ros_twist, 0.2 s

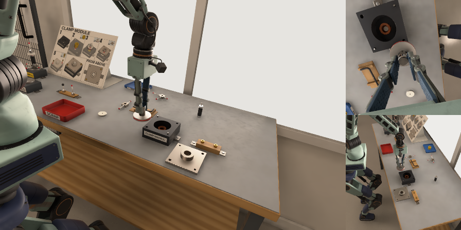R 394 -129 120, 0 0 -100, -99 -16 0, 23. Base. Camera -116 -554 468, 76 43 -49, 54 -83 11

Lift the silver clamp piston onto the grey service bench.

twist: {linear: {x: -0.085, y: 0.127, z: -0.091}, angular: {x: 0.00, y: 0.00, z: 0.00}}
gripper: {position: 0.002}
cmd_vel: {linear: {x: 0.000, y: 0.000}, angular: {z: 0.00}}
